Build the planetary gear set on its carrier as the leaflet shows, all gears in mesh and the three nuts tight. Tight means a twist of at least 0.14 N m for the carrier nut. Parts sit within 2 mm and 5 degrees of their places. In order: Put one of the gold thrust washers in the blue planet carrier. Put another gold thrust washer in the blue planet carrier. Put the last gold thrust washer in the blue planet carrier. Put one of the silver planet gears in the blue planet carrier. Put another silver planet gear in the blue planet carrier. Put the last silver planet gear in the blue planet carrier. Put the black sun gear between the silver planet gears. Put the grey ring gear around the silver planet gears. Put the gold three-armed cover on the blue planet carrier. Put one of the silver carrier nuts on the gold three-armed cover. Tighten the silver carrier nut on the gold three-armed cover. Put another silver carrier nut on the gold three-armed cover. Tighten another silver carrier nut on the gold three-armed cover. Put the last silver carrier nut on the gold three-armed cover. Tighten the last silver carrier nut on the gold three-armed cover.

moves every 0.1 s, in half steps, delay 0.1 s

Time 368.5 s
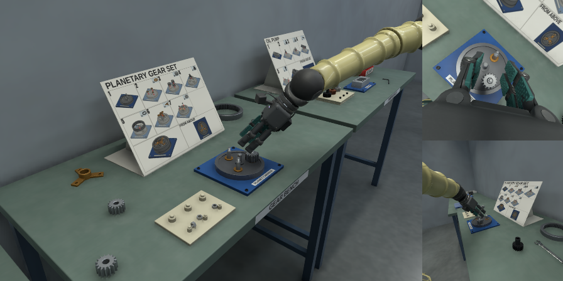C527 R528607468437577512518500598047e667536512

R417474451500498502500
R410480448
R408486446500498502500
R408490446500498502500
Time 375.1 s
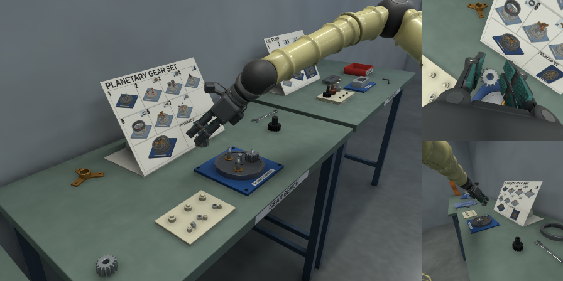C527 R496598460435573521531500595040e634526502

R575514558500508500500
R566522552500508500500
R547526536e549526520
R529526520500504498500
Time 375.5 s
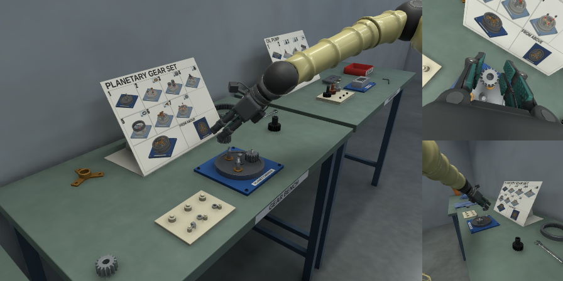C527 R512602473436573525537500593040e653531509

R513518508
hold
hold
hold
hold
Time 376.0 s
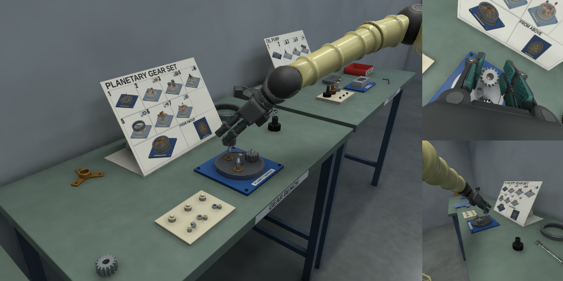C527 R514604474437574525538500593040e655532510

hold
R500498498
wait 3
R500510500
R500522500
R500528500502500502500
R500528498
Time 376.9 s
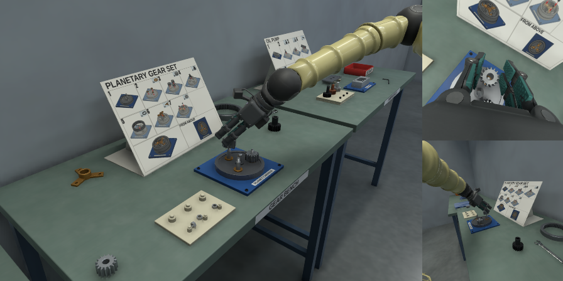C527 R514607474437574525538500593040e654533510

R500528498
R500528498
R500530500
R500520500
